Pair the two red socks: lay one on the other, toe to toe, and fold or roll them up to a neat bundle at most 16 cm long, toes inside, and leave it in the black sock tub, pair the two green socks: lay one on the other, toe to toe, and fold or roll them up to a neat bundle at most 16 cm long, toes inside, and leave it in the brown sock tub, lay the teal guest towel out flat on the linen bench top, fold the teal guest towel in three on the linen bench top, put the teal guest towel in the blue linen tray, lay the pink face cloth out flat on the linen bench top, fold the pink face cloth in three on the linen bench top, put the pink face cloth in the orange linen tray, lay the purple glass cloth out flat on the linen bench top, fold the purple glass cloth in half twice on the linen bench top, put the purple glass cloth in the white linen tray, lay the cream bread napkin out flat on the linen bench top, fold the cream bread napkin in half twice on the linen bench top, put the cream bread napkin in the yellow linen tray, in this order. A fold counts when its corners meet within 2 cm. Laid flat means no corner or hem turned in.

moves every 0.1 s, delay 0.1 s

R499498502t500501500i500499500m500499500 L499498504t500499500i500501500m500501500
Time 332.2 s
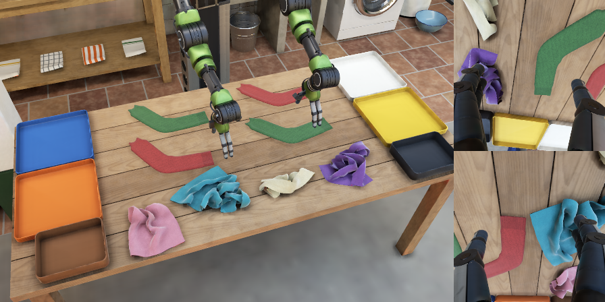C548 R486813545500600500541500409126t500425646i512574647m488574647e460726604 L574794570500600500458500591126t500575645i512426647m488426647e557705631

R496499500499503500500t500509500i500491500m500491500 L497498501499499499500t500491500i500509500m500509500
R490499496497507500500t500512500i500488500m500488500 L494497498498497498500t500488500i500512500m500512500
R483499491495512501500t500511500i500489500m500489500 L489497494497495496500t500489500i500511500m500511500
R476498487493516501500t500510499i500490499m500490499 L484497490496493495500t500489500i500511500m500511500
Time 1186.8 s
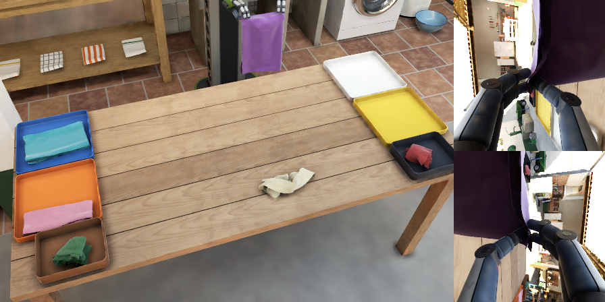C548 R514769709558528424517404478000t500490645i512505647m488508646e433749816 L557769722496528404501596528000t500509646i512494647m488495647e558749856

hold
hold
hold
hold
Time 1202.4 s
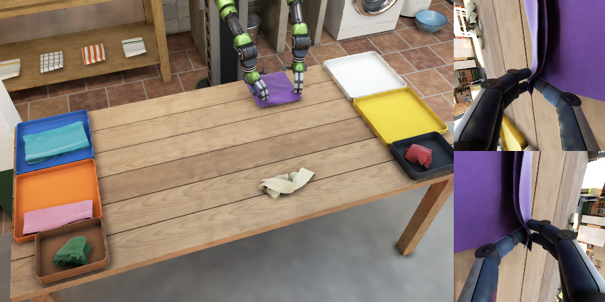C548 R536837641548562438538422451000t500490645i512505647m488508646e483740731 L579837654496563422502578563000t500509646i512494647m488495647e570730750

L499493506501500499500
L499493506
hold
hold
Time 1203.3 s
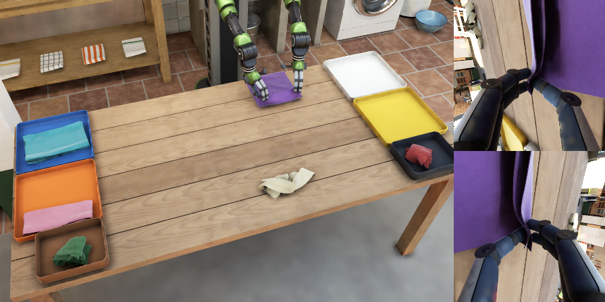C548 R536837641548562438538422451000t500490645i512505647m488508646e483740732 L578835655497564423503577564000t500509646i512494647m488495647e568741760

hold
L499497503
L499497504
L499497504
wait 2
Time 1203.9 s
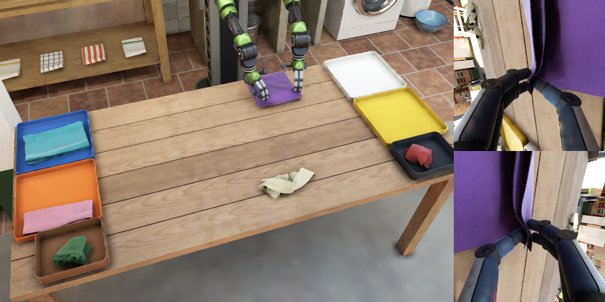C548 R536837641548562438538422451000t500490645i512505647m488508646e483740732 L578835655497564423503577564000t500509646i512494647m488495647e568742762

L500498502
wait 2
R499494502 L500496502
R499489502501500501500 L500492501
R500484501 L500488500501500500500
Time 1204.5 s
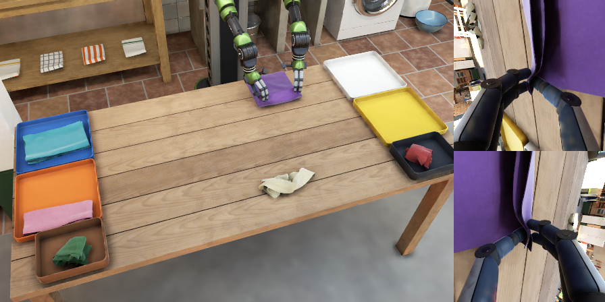C548 R536836641548562438538422451000t500490645i512505647m488508646e483741732 L578835655497564423503577564000t500509646i512494647m488495647e568743762

R501479499502500501500 L501485498
R501478496 L502483495
R502478493 L502482492
R502482492 L502484492
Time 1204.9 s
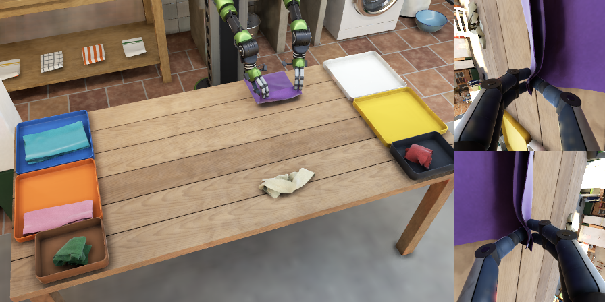C548 R536831640547564439539423449000t500490645i512505647m488508646e481744735 L579831655497564423503577564000t500509646i512494647m488495647e568744763

R502487493 L502487493
hold
hold
hold
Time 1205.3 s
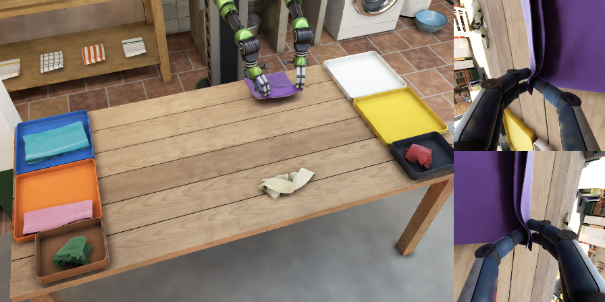C548 R537827638547564440539423449000t500490645i512505647m488508646e482743734 L579827652497564424503576564000t500509646i512494647m488495647e568742762

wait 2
R499498502
L499499501
R499498503
hold
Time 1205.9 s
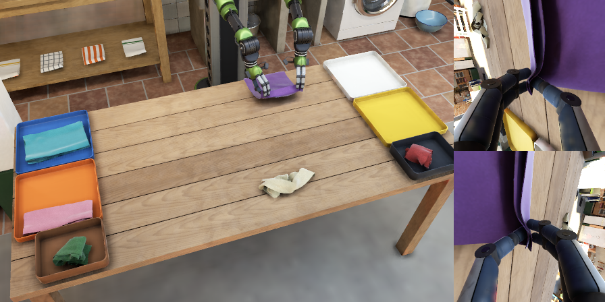C548 R537827638547564440539423449000t500490645i512505647m488508646e482743734 L580827652497564424503576564000t500509646i512494647m488495647e568742762

R499498502
hold
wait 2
R500497500 L501498500
R500496498 L501496499499500500500
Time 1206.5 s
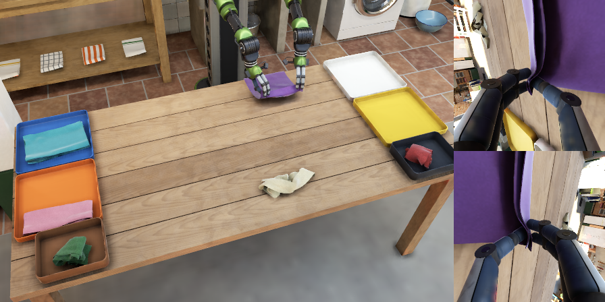C548 R537827638547564440539423449000t500490645i512505647m488508646e481743734 L579827652497564424503576564000t500509646i512494647m488495647e568742762

R501494496 L501494497
R501493495499500499500 L501493496499500500500
R501493496 L502493496499500500500
R500495497 L501494497499500500500
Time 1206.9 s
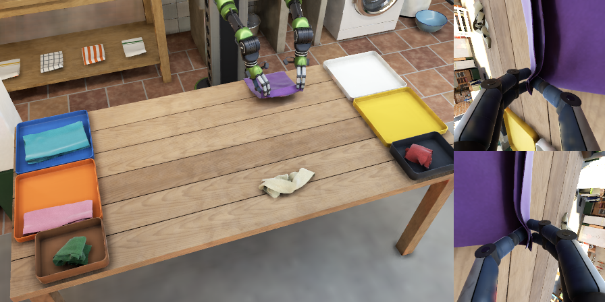C548 R537825636547564439539423449000t500490645i512505647m488508646e482742733 L580826650497564423503577564000t500509646i512494647m488495647e568741761

R500496499
hold
hold
hold
hold
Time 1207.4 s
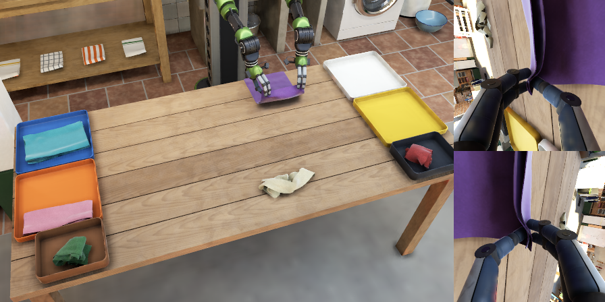C548 R538824635548563439539423450000t500490645i512505647m488508646e482741732 L580825649497563423503578563000t500509646i512494647m488495647e569740760

R498496507499500499500 L498496507499500500500
R496494514498500499500 L496494513498500500500
R493492523497501498500 L494492523496500500500
R491490530496500497500 L491490530495500500500
R489490534495500497500 L490490534494500500500
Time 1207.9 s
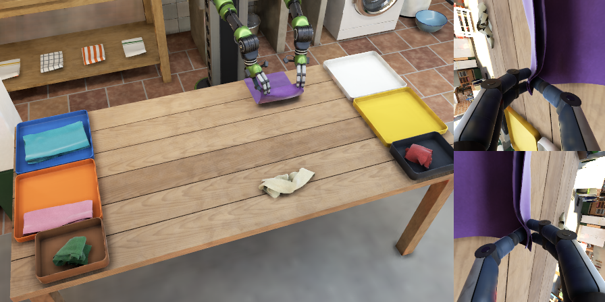C548 R537823638548562438538422451000t500490645i512505647m488508646e479747738 L579823652497562422503578562000t500509646i512494647m488495647e567746766

R488490536496500497500 L489491536495500501500t500494497i500505498
R488492536497500498500 L489492536496500501500t500493497i500506498m500505498
R489493536498500498500 L489494536t500492497m500506498
R489496536 L489495536498500500500i500507497m500506497
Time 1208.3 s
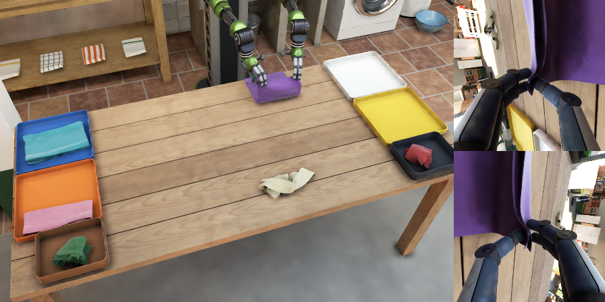C548 R533820649550558436535419454000t500490645i512505647m488508646e472757752 L576820663497558418502582558000t500509646i512494647m488495647e565756782

R489498536 L490498536t500491496i500508497m500507497
R489503535501500501500 L490503535501500500500t500493497i500506498m500505498
R490508534502500502500 L490509534503500500500t500495498i500504498m500504498
R490514532504500503500 L490514532505500500500
